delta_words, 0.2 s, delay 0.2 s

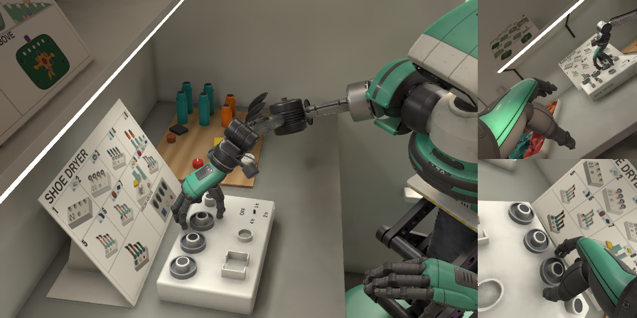R -82 736 889, 0 100 0, -94 0 -35, 72, tips 15 3 124, 24 90 125, 6 90 125, -10 40 66, -21 39 60. L 259 614 542, -59 79 18, 75 62 -23, 96, tips 15 12 123, 21 -106 124, 4 -106 125, -13 -107 122, -28 -104 102. Base. Camera 806, 0 54 84, 100 -1 0

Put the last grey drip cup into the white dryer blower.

R up 23 away 3 tipaway 0 close 1t500500500i500500500m500500500l500500500 L right 0 B500500500
